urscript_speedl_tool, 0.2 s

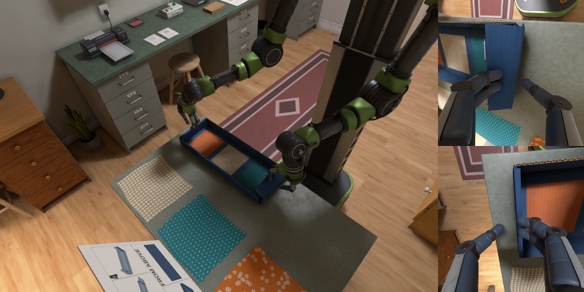R -195 883 885, 1 100 -1, 72 -1 -69, 22, tips 0 -20 146, 12 19 147, -12 19 147. L 167 873 539, -28 92 26, 67 39 -63, 33, tips 0 26 146, 12 -24 147, -12 -25 147. Base. Camera 950, -5 77 64, 100 7 0

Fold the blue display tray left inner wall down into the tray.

speedl(in_tool([0.000, 0.000, 0.000, 0.00, 0.00, 0.00]), a=5) # right
rq_move(191) # right
set_thumb([0.000, 0.000, 0.000]) # right
set_index([0.000, 0.000, 0.000]) # right
set_middle([0.000, 0.000, 0.000]) # right
speedl(in_tool([0.000, -0.031, 0.044, -0.08, 0.01, 0.00]), a=5) # left
rq_move(186) # left
set_thumb([0.000, 0.000, 0.000]) # left
set_index([0.000, 0.000, 0.000]) # left
set_middle([0.000, 0.000, 0.000]) # left
set_base([0.000, 0.000, 0.00])
